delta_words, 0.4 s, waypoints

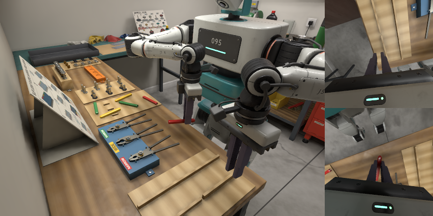R 100 445 637, 0 100 1, 13 1 -99, 14. L 190 408 357, 0 100 0, -47 0 88, 15. Base. Camera 521, 0 53 85, 100 -1 0

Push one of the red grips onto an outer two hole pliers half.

R right 37 down 15 near 46 tipnear 1 ccw 20 close 14 L right 0 tipaway 0 B500500500
